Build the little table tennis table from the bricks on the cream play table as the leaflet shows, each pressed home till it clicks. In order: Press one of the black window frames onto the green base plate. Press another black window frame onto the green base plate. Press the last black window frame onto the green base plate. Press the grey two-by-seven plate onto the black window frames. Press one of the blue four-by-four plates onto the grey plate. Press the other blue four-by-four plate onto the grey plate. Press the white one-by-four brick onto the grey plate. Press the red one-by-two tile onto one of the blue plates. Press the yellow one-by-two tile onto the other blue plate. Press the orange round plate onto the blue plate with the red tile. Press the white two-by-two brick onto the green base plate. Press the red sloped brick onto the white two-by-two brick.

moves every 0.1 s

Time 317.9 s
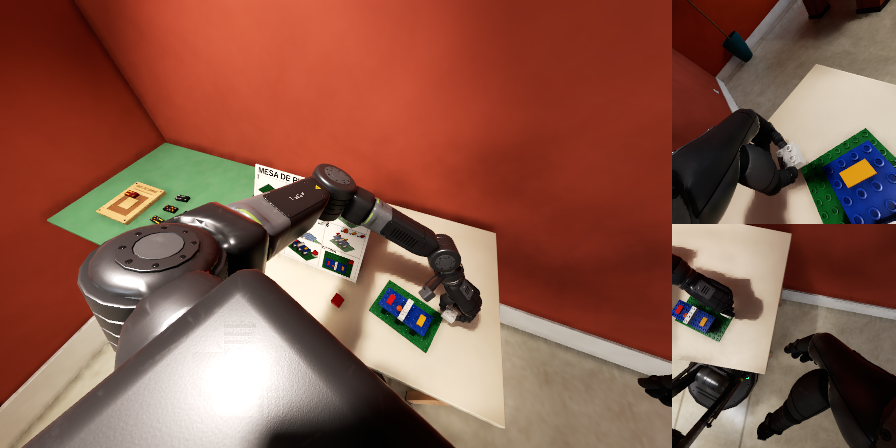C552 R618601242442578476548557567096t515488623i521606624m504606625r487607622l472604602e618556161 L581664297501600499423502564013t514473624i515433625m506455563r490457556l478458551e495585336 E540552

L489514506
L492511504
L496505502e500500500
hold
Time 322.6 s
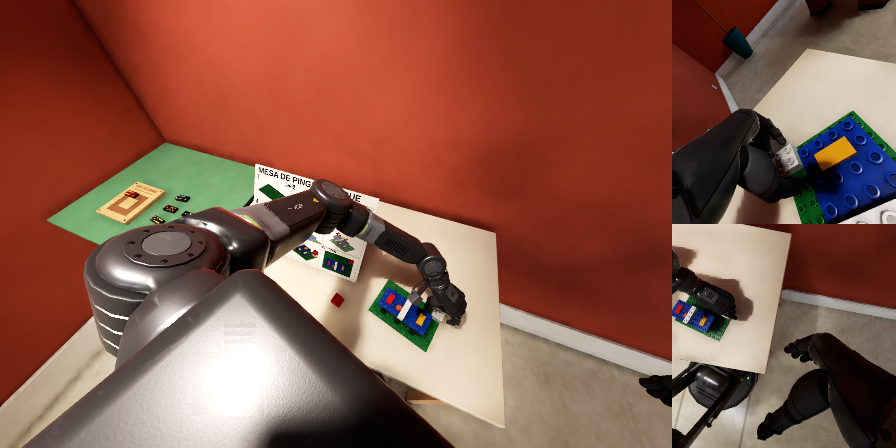C552 R618601242442578476548557567096t515488623i521606624m504606625r487607622l472604602e619556161 L578676299500600497422502562032t515487624i515422625m506457571r490459562l478460556e493592333 E540552

Lt501501500m500500503r500500502l500500502
hold
L497496500t501500500r500500502l501500502
L497489500t500499501r500500502
L498479500t500498500
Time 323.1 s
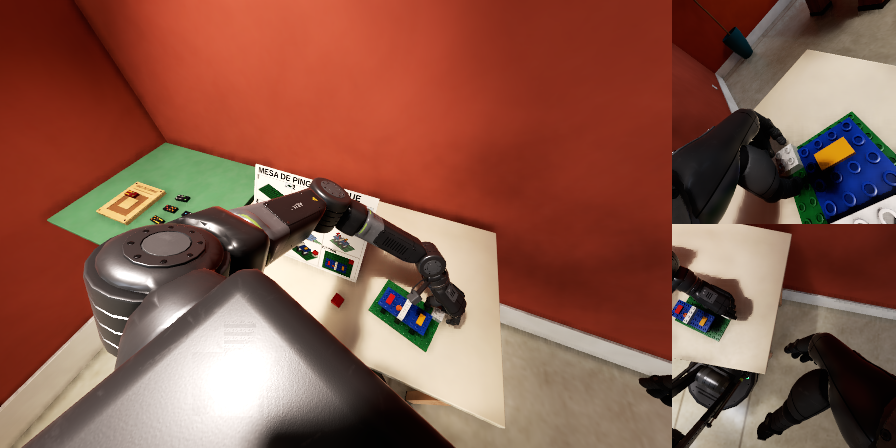C552 R618601242442578476548557567096t515488623i521606624m504606625r487607622l472604602e619556161 L578674299500600497421502562033t515487624i515422625m506457574r490459564l479461559e493591334 E540552

L499469499l500500501
L498461499t500498500r500501501e499475514
L497455500e497470516
L494459501500497500500
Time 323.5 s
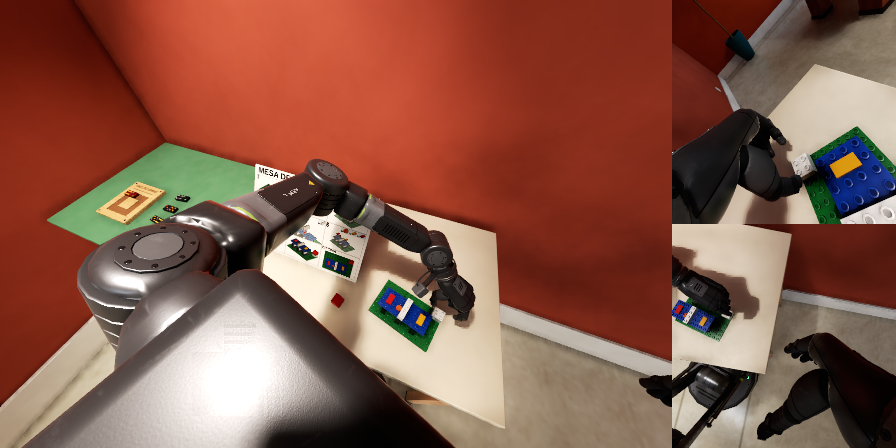C552 R618601242442578476548557567096t515488623i521606624m504606625r487607622l472604602e619556161 L577660299501600497422502562030t515485625i515422625m506457574r490460566l478461560e492581339 E540552

L489469501500492500500
L482482501500488501500
L477491502500485501500
L474497502499483501500
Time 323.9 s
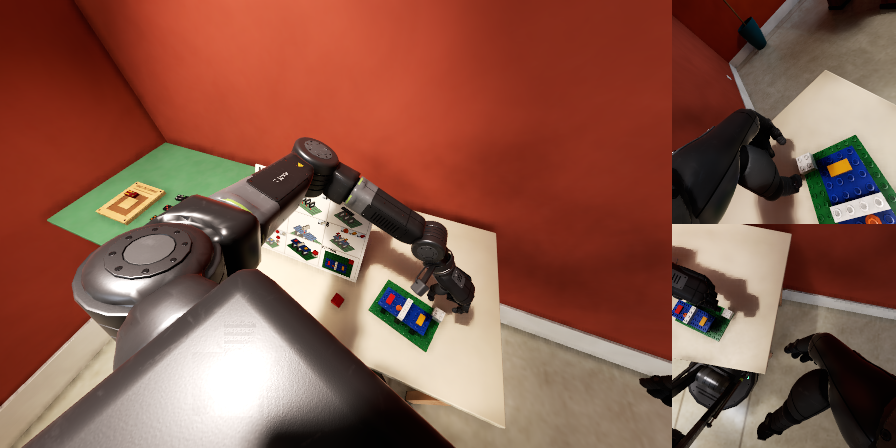C552 R618600242442578476548557567096t515488623i521606624m504606625r487607622l472604602e619556161 L571651300500600498413501550030t515484625i515422625m506457574r490460566l478461560e485574345 E540552

L474499502499482500500
L475499502500482500500
L475499502500482500500
L475499502500482501500
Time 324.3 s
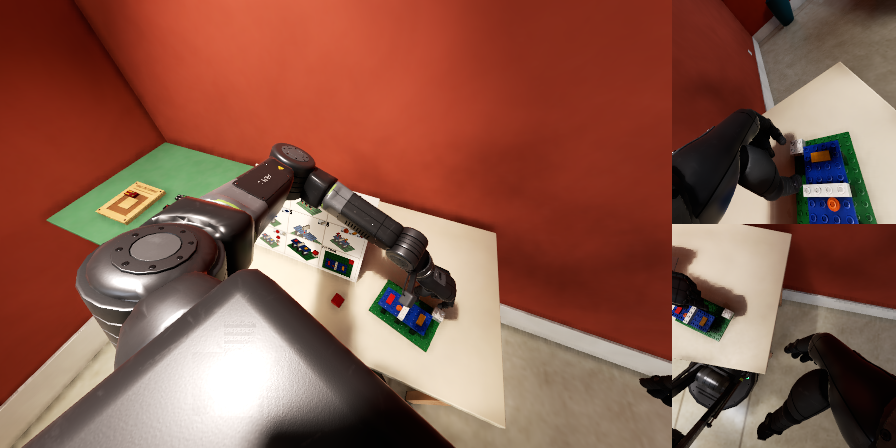C552 R618600242442578476548557567096t515488623i521606624m504606625r487607622l472604602e619556161 L563651301501600498404501530030t515484625i515422625m506457574r490460566l478461560e473579346 E540552

L475499502501482501500
L475499501501482500500
L475499501500482500500e476513495
L475499501500482500500
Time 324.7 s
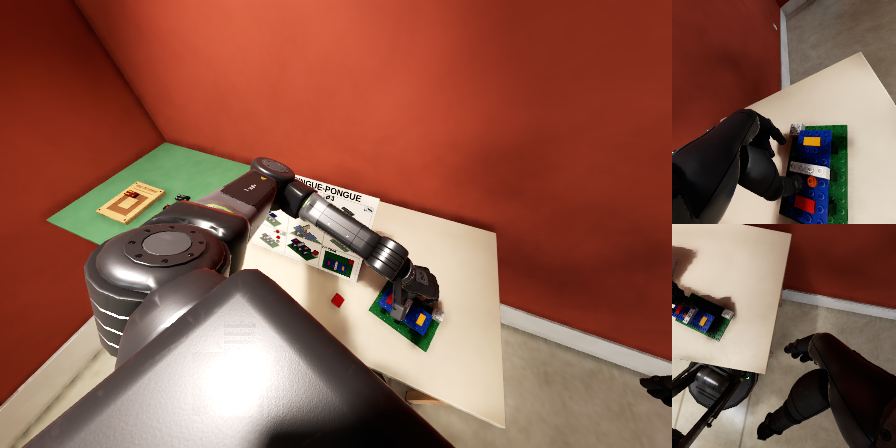C552 R618600242442578476548557567096t515488623i521606624m504606625r487607622l472604602e619556161 L552651301501600498400501501030t515484625i515422625m506457574r490460566l478461560e462586344 E540552

L475498502500482501500
L475499502500482501500
L475499502501482501500
L475499502501483500500
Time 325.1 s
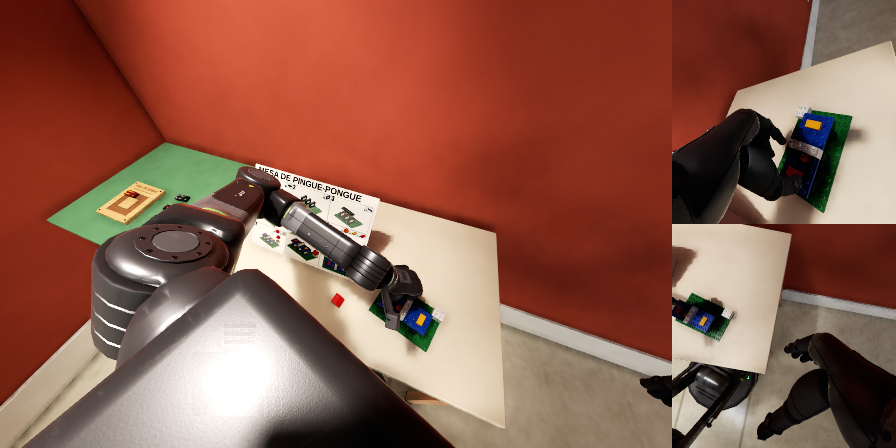C552 R618600242442578476548557567096t515488623i521606624m504606625r487607622l472604602e619556161 L542651302501600499403500476030t515484625i515422625m506457574r490460566l478461560e453590342 E540552

L475499502501483500500
L473501503500482501500
L470504504500482501500e481505493
L466507507500482500500e476501493
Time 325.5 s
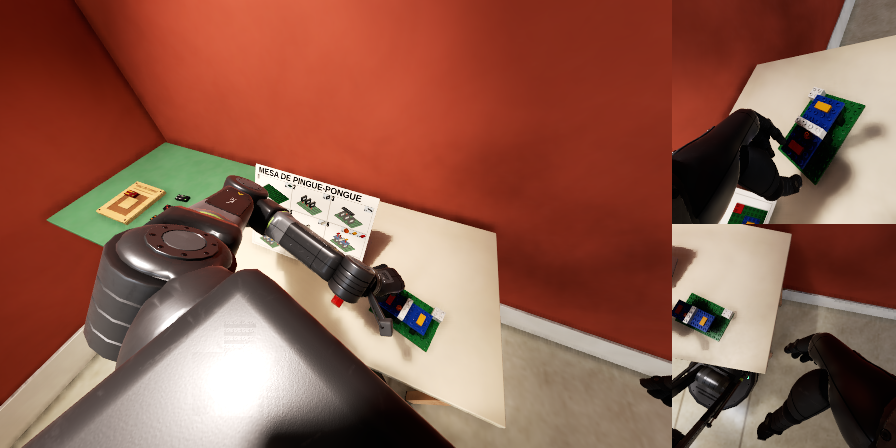C552 R618600242442578476548557567096t515488623i521606624m504606625r487607622l472604602e619556161 L531651303500600499412500453030t515484625i515422625m506457574r490460566l478461560e445593339 E540552

L463509508501483500500
L461510509501483500500
L460510508500482500500
L460510508500482500500
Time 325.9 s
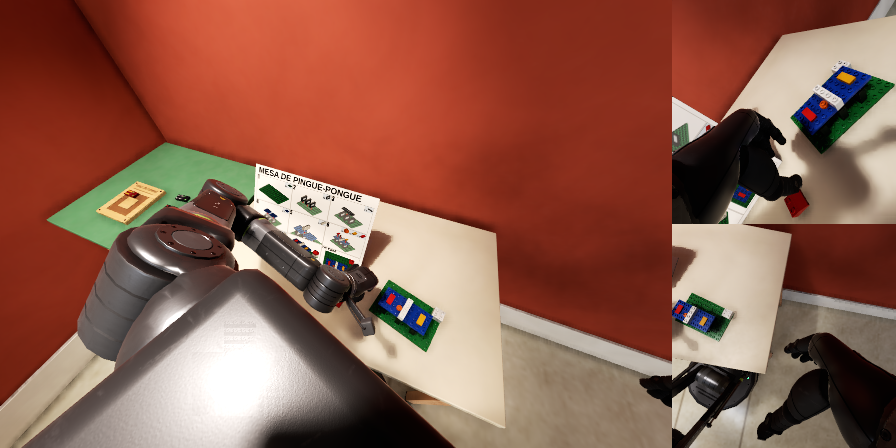C552 R618600242442578476548557567096t515488623i521606624m504606625r487607622l472604602e619556161 L516655306501600500426501433030t515484625i515422625m506457574r490460566l478461560e433593335 E540552

L461511508501482500500
L466514508501485500500
L474520509500490500500
L485523508500495500500
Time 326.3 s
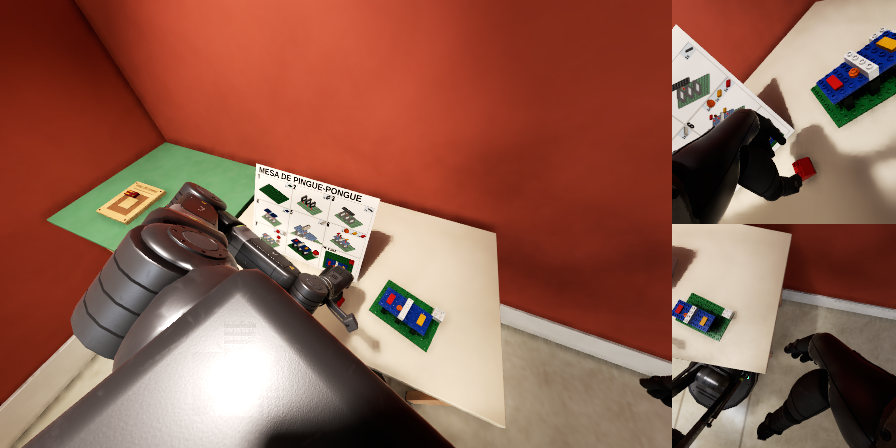C552 R618600242442578476548557567096t515488623i521606624m504606625r487607622l472604602e619556161 L504660309501600501441501419030t515484625i515422625m506457574r490460566l478461560e423592331 E540552

L492521506e499501499
L497515503500499500500
hold
hold
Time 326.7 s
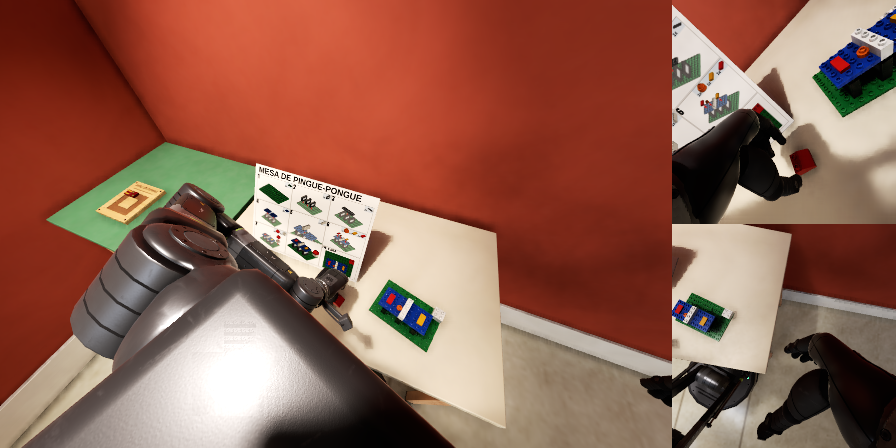C552 R618600242442578476548557567096t515488623i521606624m504606625r487607622l472604602e619556161 L500667311501600501443501418030t515484625i515422625m506457574r490460566l478461560e423592330 E540552

hold
L500503501t499497500i500503500
L501506501t500494499i501506499
L501510501t500498500i500502500
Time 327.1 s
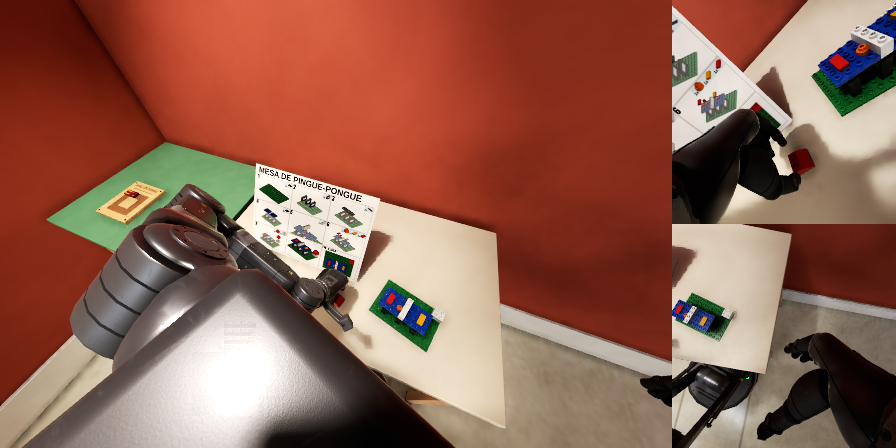C552 R618600242442578476548557567096t515488623i521606624m504606625r487607622l472604602e619556161 L501669311501600501443501418024t515480624i515426625m506457574r490460566l478461560e423592330 E540552

L501513501
L501514501500501500500
L501514502
L500511502
